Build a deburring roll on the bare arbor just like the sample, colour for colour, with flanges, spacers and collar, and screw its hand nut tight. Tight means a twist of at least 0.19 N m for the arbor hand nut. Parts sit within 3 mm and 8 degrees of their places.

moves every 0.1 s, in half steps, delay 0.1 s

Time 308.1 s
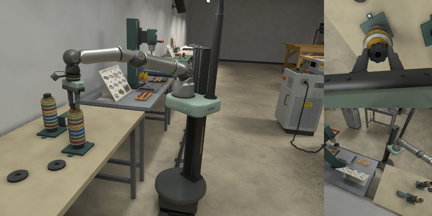C519 R394594509496600498417498556038e463541571

hold
hold
R500500500500474500500
R500498500502430501500
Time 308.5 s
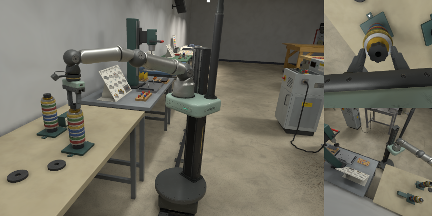C519 R394594509496600498418498557052e463540571

R498498499504402501500
R500500500504394501500
R500500500503392503500
R500498500503394503500
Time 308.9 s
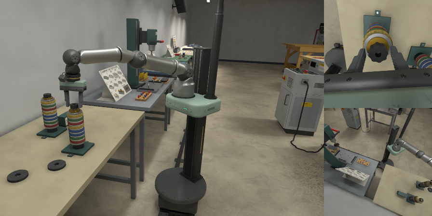C519 R394594509497600497400497494052e463542571

R500500500503394503500
R500502500504392501500
R499498502505392504500
R500502500505394504500
